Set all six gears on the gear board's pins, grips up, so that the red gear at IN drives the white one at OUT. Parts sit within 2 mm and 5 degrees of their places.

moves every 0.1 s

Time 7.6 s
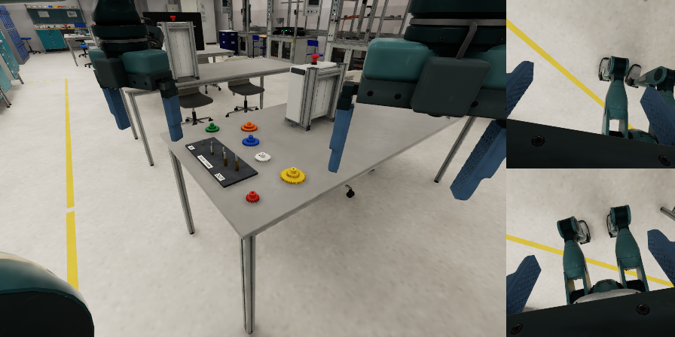C534 R539534300500600501592501461110e599511270 L455538344502600502591499458110e399494296 E523534

hold
E510503
E534511
E568522
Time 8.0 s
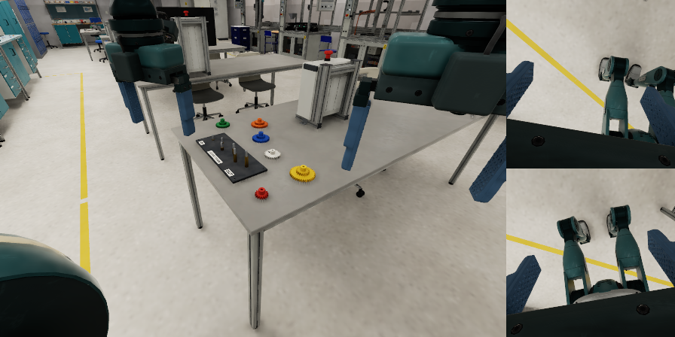C535 R542534299500600501590501457110e600511265 L460538346502600501589499454110e402494301 E526535

E599532
E619538
E623539
E610535
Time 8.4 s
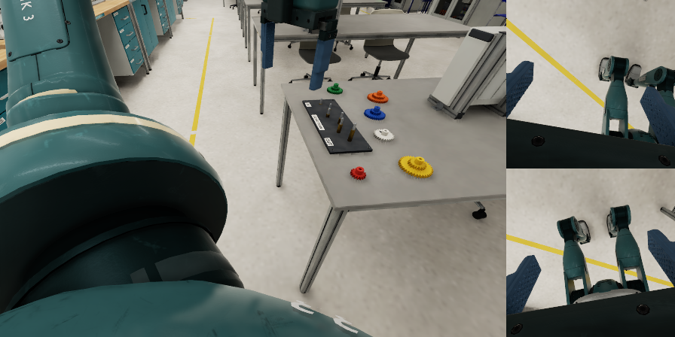C545 R571530270500600501555501417110e604508212 L525535353503600500553499415110e452490343 E556545

E581526
hold
hold
hold
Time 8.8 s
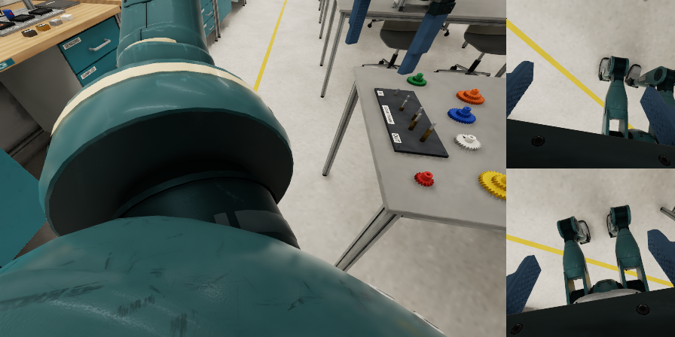C549 R578529255501600501536501407110e597506191 L550534346502600500534499406110e476489352 E569549

hold
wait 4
B501502500
B502505500
B502508500
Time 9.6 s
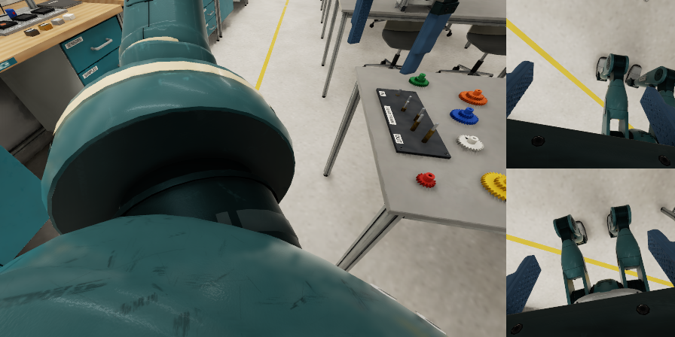C549 R578529255501600501536501407110e597506191 L550534346502600500534499406110e477489352 E569549

B503510500
B504513500
B506515500
B506518500
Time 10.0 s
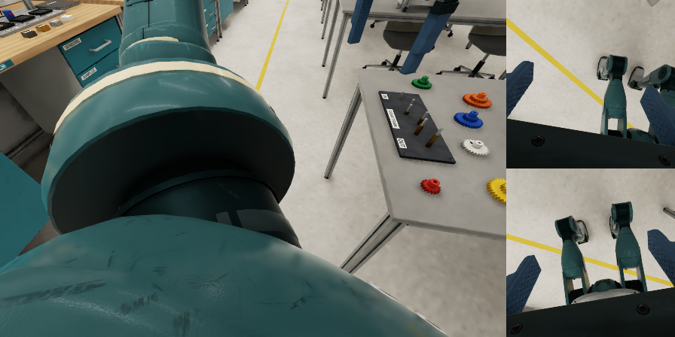C549 R578529255501600501536501407110e597506191 L550534346503600500534499406110e477489352 E569549

B507520501
B508522501
B508525500
B509527500
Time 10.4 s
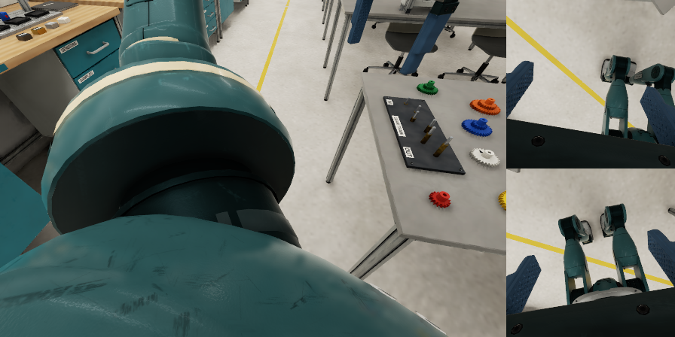C549 R578529255501600501536501407110e597506191 L550534346502600500534499406110e476489352 E569549

B510529500
B510530500
B511532500
B511534501
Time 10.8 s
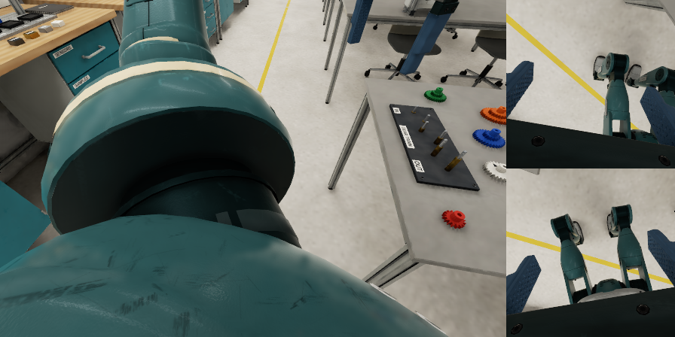C549 R578529255501600501536501407110e597506191 L550534346502600500534499406110e477489352 E569549

B512535501
B512536500
B513537500
B513538500
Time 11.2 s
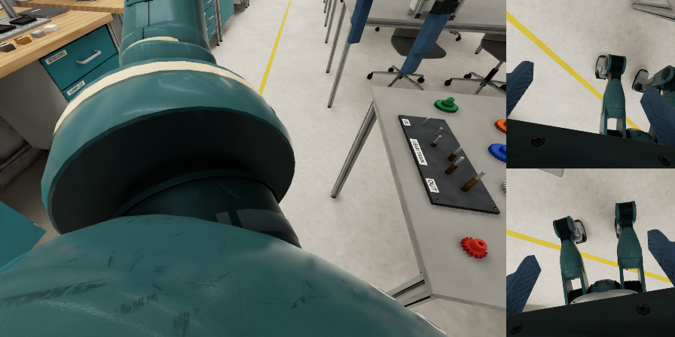C549 R578529255501600501536501407110e597506191 L550534346502600500534499406110e477489352 E569549

B513538501
B513539501
B513539500
B513539500
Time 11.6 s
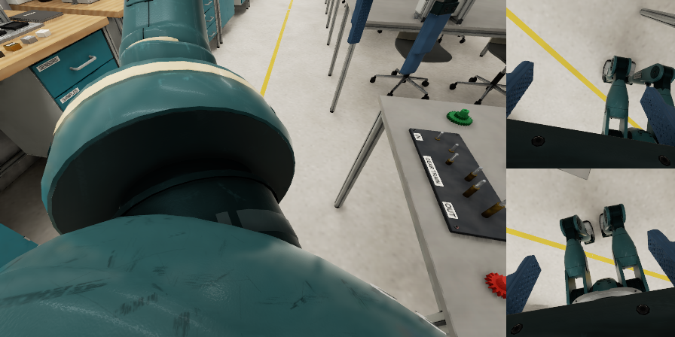C549 R578529255501600501536501407110e597506191 L550534346502600500534499406110e477489352 E569549

B513539500
B513539501
B513538501
B513537500
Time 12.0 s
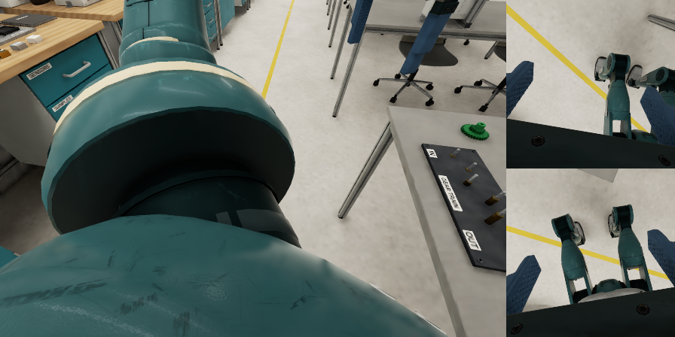C549 R578529255501600501536501407110e597506191 L550534346503600500534499406110e477489352 E569549

B513536500
B512535500
B512534501
B511533501
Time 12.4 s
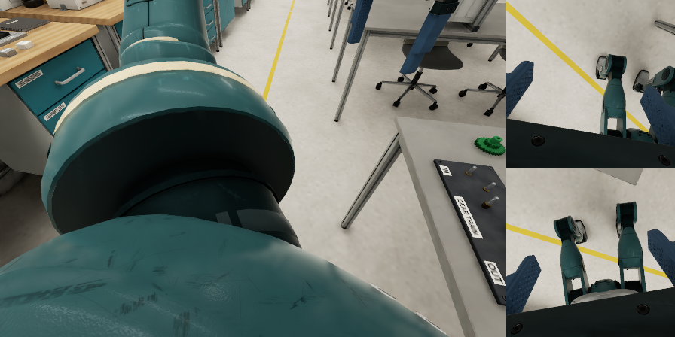C549 R578529255501600501536501407110e597506191 L550534346503600500534499406110e477489352 E569549

B510532500
B510530500
B510527500
B509525500
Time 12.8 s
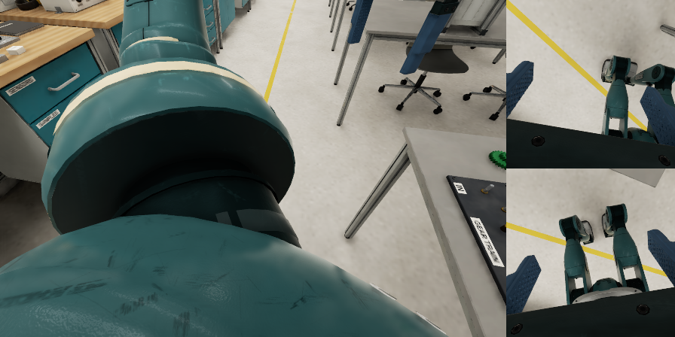C549 R578529255501600501536501407110e597506191 L550534346503600500534499406110e477489352 E569549

B508523500
B507521501
B506519501
B505517500
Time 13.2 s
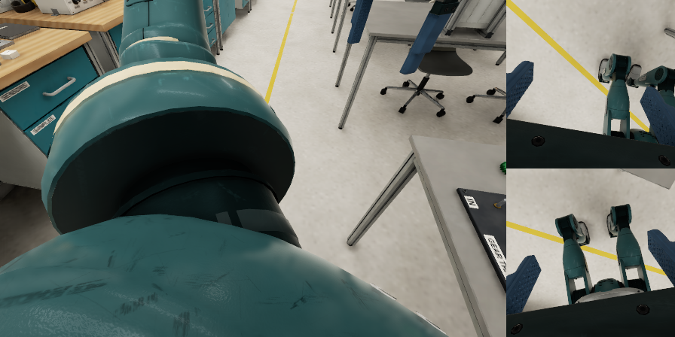C549 R578529255501600501536501407110e597506191 L550534346502600500534499406110e477489352 E569549

B505514500
B504511500
B503509500
B502506500
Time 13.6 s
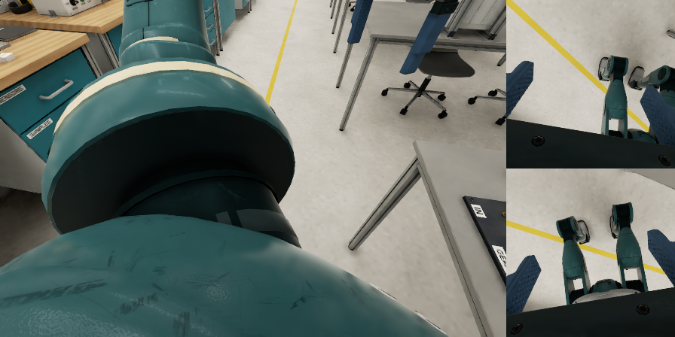C549 R578529255501600501536501407110e597506191 L550534346502600500534499406110e477489352 E569549

B501503500
B501501500
B502503499
B505506498
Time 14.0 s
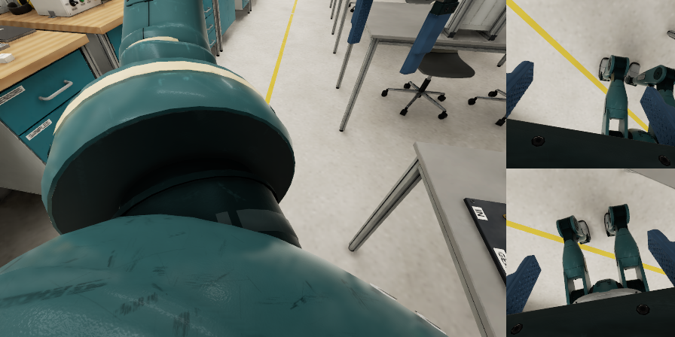C549 R578529255501600501536501407110e597506191 L550534346503600500534499406110e477489352 E569549

B509510497
B512513497
B515516496
B517519495
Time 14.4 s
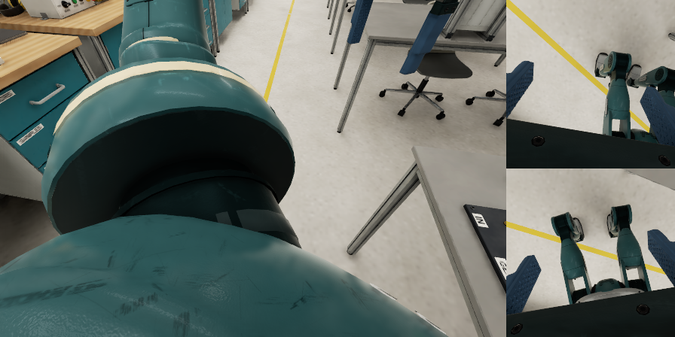C549 R578529255501600501536501407110e597506191 L550534346503600500534499406110e477489352 E569549

B520522494
B522525494
B525527493
B527529492
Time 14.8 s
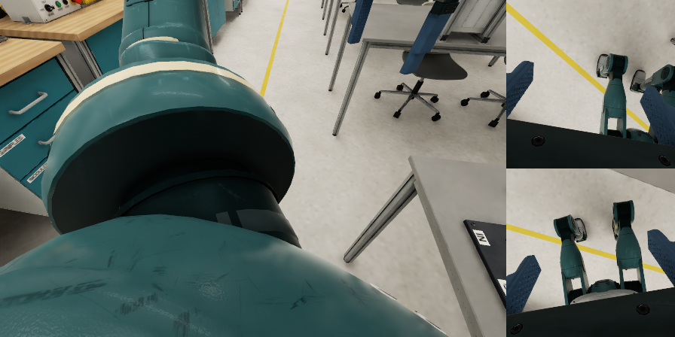C549 R578529255501600501536501407110e598506193 L550534346502600500534499406110e478489354 E569549

B528531492
B530533492
B532535491
B533536490
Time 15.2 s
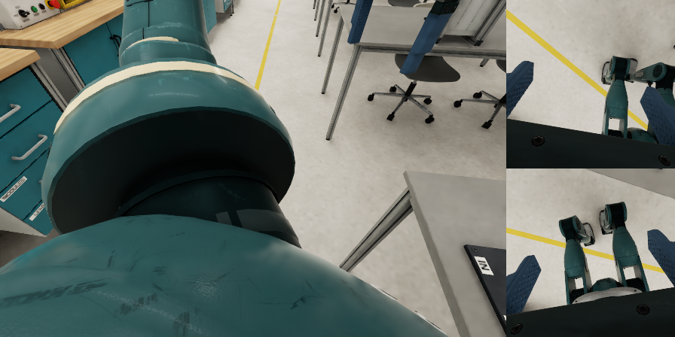C549 R578529255501600501536501407110e597506191 L550534346503600500534499406110e477489352 E569549

B533536490
B534537490
B535538490
B535538490
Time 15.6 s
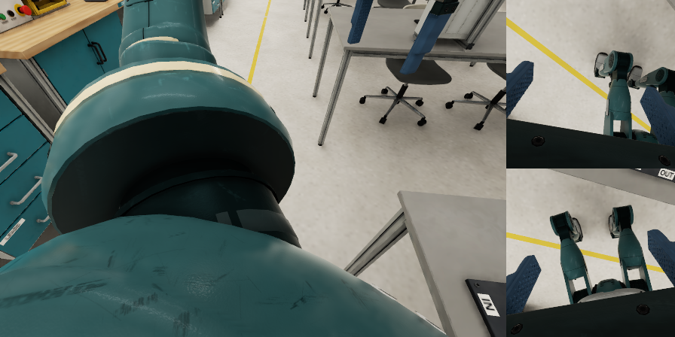C549 R578529255501600501536501407110e598506193 L550534346503600500534499406110e478489355 E569549

B534538490
B534537491
B533536491
B533535491
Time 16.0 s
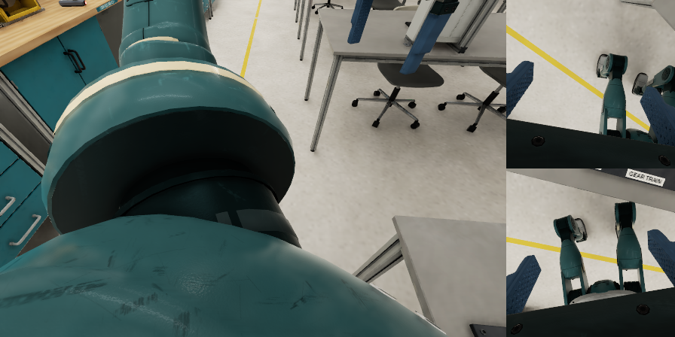C549 R578529255501600501536501407110e598506193 L550534346503600500534499406110e478489354 E569549

B531535491
B530533491
B528531492
B526528492
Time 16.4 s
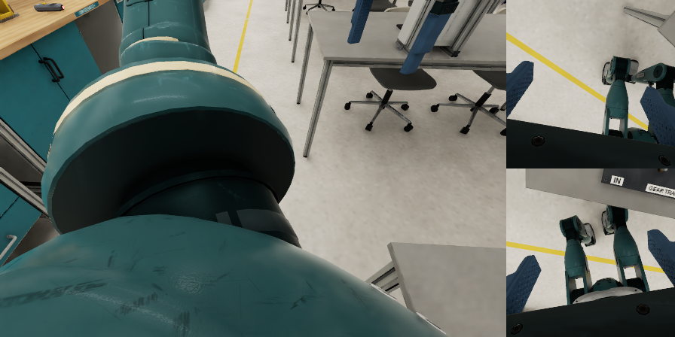C549 R578529255501600501536501407110e597506191 L550534346502600500534499406110e477489352 E569549

B524526493
B522524494
B519521495
B516518495
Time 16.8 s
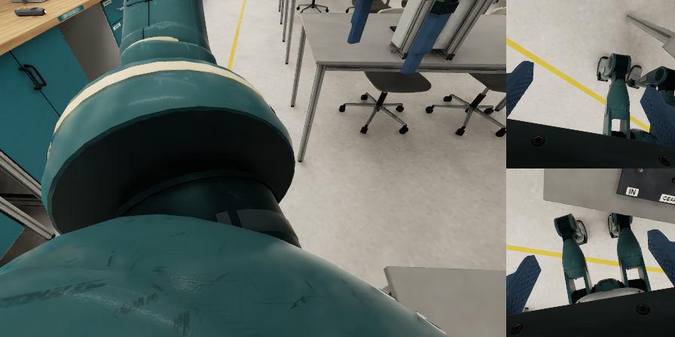C549 R578529255501600501536501407110e597506191 L550534346502600500534499406110e477489352 E569549

B513515496
B511512497
B508509498
B505505498
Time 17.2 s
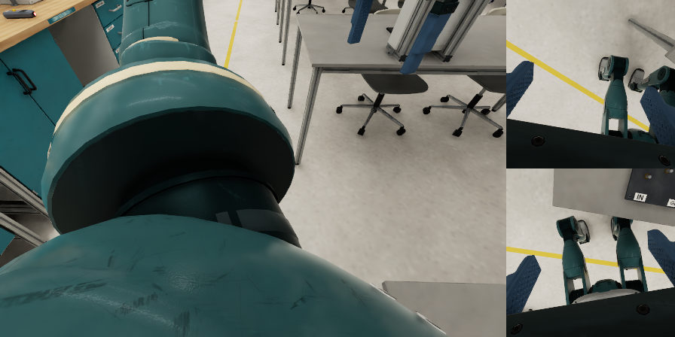C549 R578529255501600501536501407110e597506191 L550534346502600500534499406110e477489352 E569549

hold
hold
hold
hold
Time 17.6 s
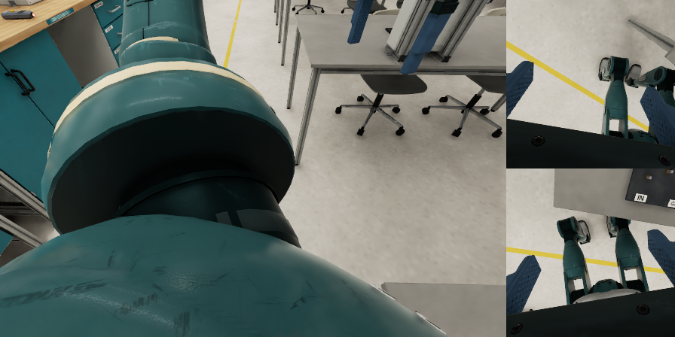C549 R578529255501600501536501407110e597506191 L550534346502600500534499406110e477489352 E569549

hold
E495500
E479500
E455501
E427502
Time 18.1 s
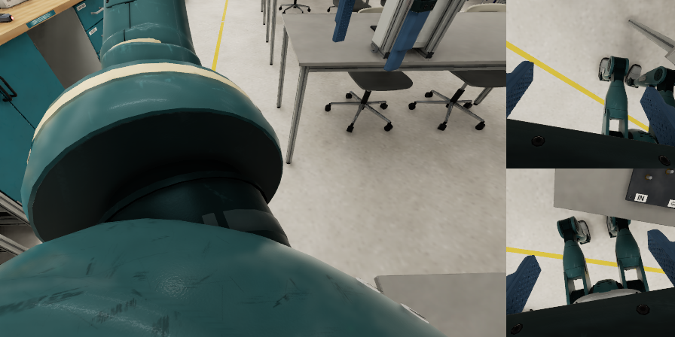C549 R576529258501600501541501409110e599506196 L545534348503600500538499408110e471489351 E566549

E400503
E376503
E357503
E342504
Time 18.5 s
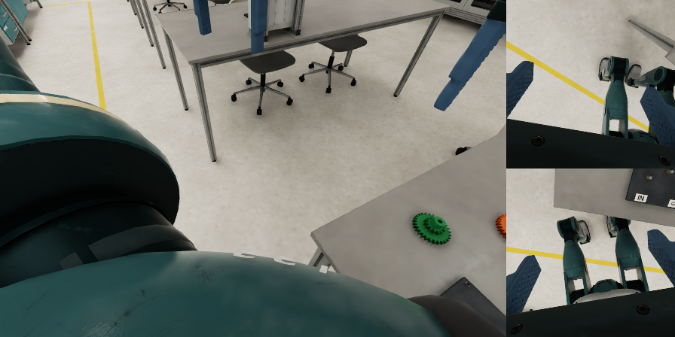C550 R554529294500600501581501442110e605506251 L481534355502600501580499440110e416489320 E536550

E333504
E330504
E333504
E342504
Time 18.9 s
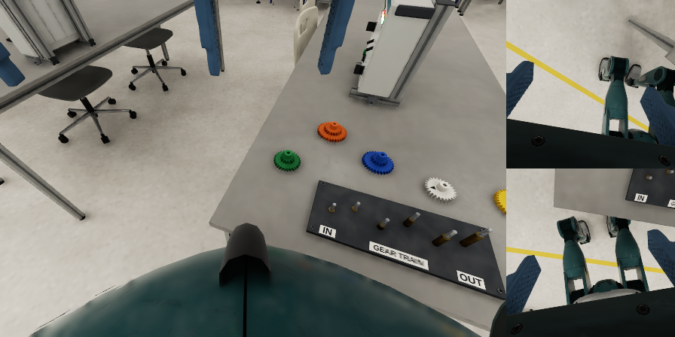C551 R500529314499600501599501511110e566506317 L404533311501600502600499509110e380489241 E493551

E358504
E378503
E403502
E430502
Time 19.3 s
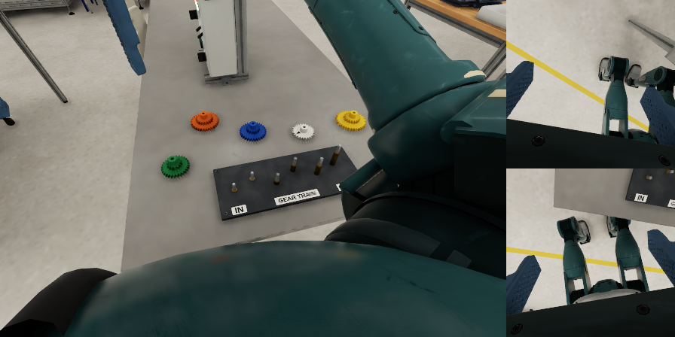C552 R456529302499600500577501564110e511506340 L378533247500600502579499562110e395489175 E460551

E460501
hold
hold
hold
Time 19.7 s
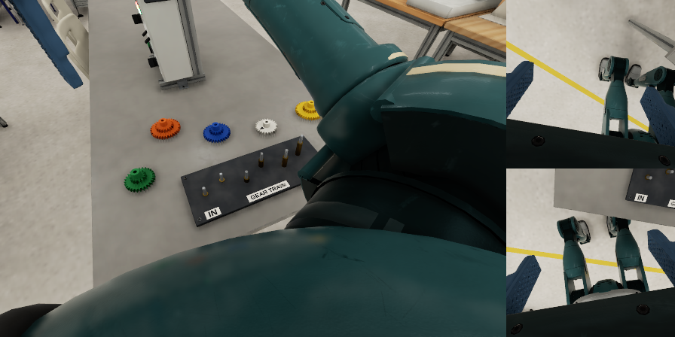C552 R447529295499600500568501574110e496506340 L378533230499600502570499572110e405488161 E453552

hold
hold
hold
R502504502500501500500
R506509505e510499506
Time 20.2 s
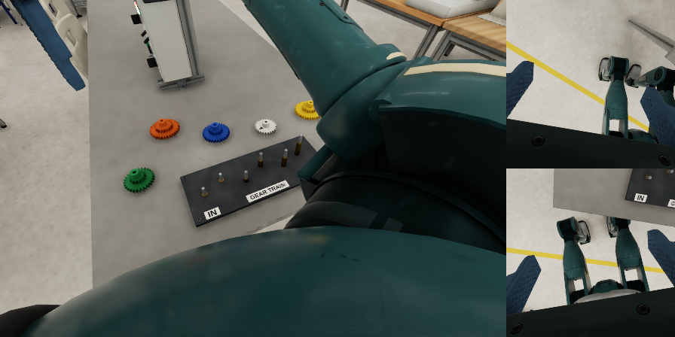C552 R448529295499600500568501573110e496506341 L378533230499600502569499572110e405489161 E452552

R511517508500503500500e521496511
R516523511500504500500e529494513
R520530515500505500500e535495515
R523535518500506500500e535505517
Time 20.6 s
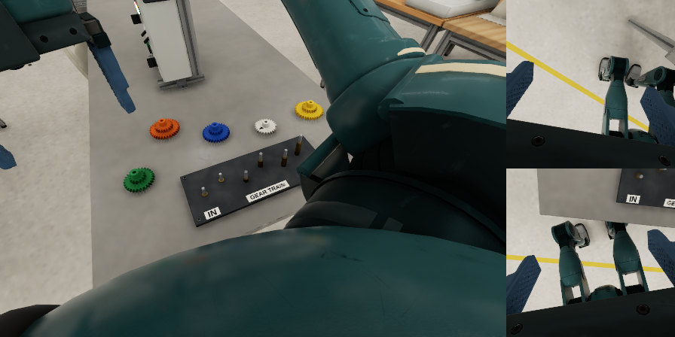C552 R456541301499600501573500568110e508504346 L378533230499600502569499572110e405489161 E452552

R524536519500506500500e532516518
R524536519500506500500e530520516
R522535519500506500500
R521536518500506500500
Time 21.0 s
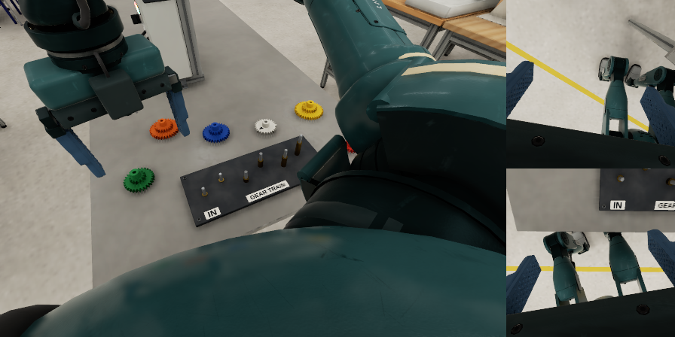C552 R465555308498600501578501562110e522512353 L378533230499600502569499572110e405489161 E452552

R521537518500506499500
R521537519500507499500
R522537518500507500500
R523536517500506500500
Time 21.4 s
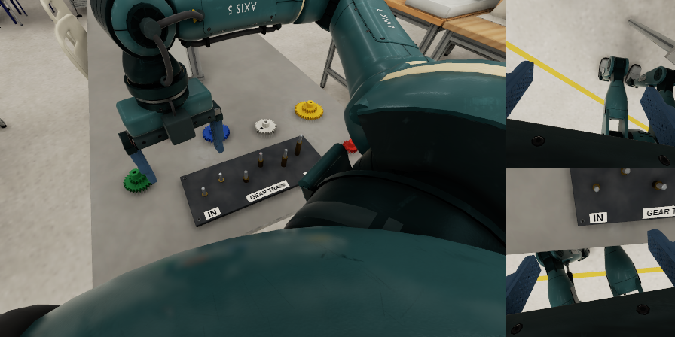C552 R476574317499600500585501553110e536523357 L378533230499600502569499572110e405489161 E452552

R520533516500505500500
R517529515500504500500
R512521511500503500500
R507512506500502500500
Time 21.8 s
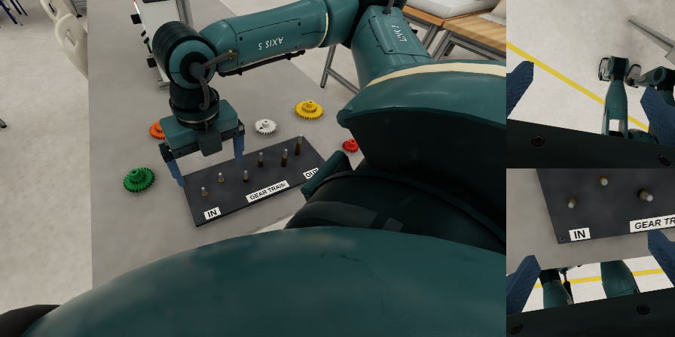C552 R482585322499600500588501548110e547530357 L378533230499600502569499572110e405489161 E452552

R503506502
hold
hold
hold
R507499504500502500500
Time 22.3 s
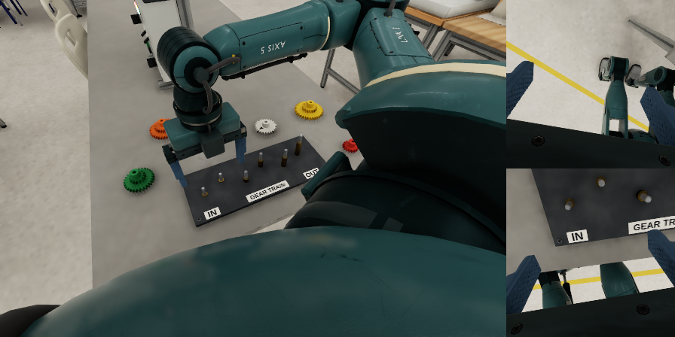C552 R483586322499600500588501548110e549530356 L378533230499600502569499572110e405488161 E452552

R515499508500503500500
R527499513501504500500
R536498517501505500500
R539498519500506500500
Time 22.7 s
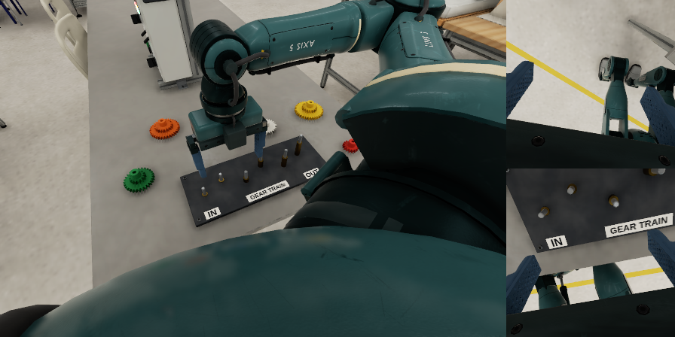C552 R492586327499600501590501543110e564531352 L378533230499600502569499572110e405489161 E452552

R539499519500506500500
R539500518500506500500
R540499517500506499500
R540498516500506499500
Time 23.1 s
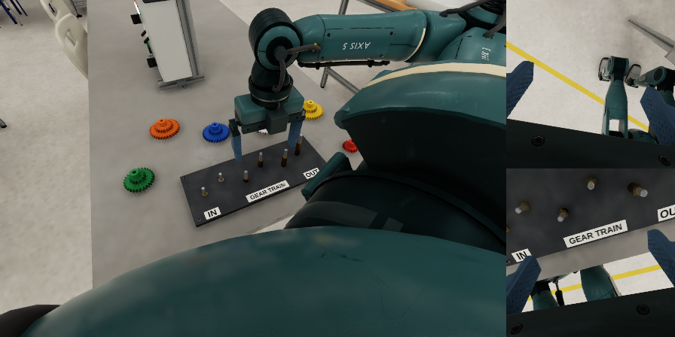C552 R511585335499600501594501534110e585533340 L378533230499600502569499572110e405489161 E452552

R538498516500506500500
R529498513501504500500
R518499509501503499500
R508500505
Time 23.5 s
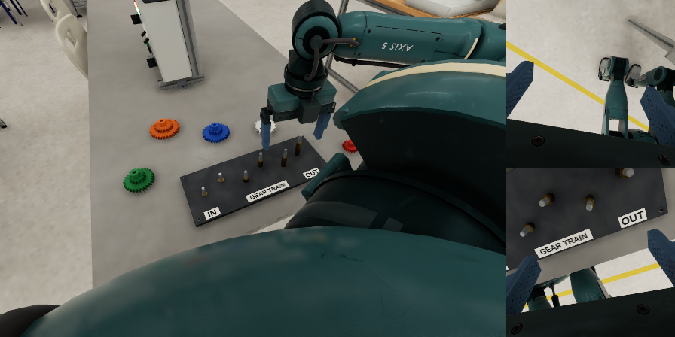C552 R524585341499600501596501527110e597534327 L378533230499600502569499572110e405489161 E452552

hold
R500500500500500500500
hold
R501500500500500500460
R506501502500501500460e503504494
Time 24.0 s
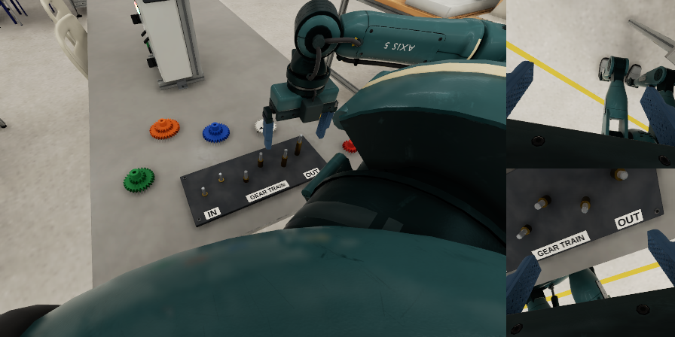C552 R525585341499600501596501527109e598534327 L378533230499600502569499572110e405488161 E452552

R513501506500502500460e508505488
R523502511500504500460e514504479
R533503516500506500464e518503471
R538503519499506500500e518504469
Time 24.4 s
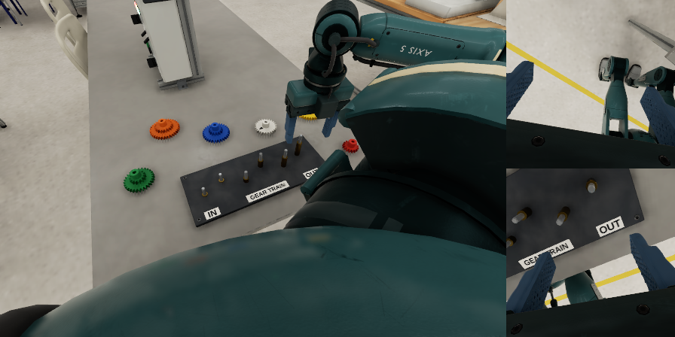C552 R535586345499600501598501521073e603536318 L378533230499600502569499572110e405489161 E452552

R539502521500506500500
R539503520500506500500
R539506519500507500500
R537511518500507499500e507501482
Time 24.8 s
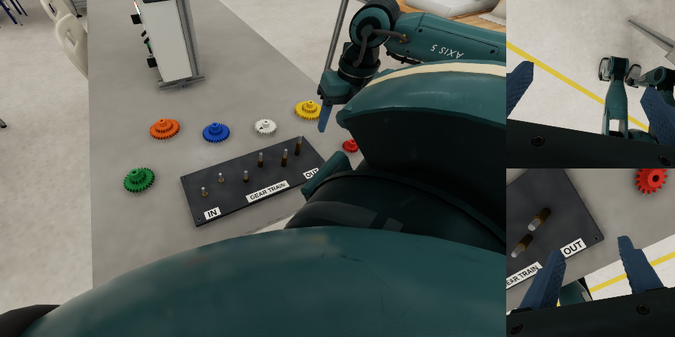C552 R552587354498600501599502511055e609537306 L378533230499600502569499572110e405489161 E452552

R535515516500506499500e505504485
R533517517500506500500e504503488
R530517517500506500500e503500492
R523513513500504499500e501501497
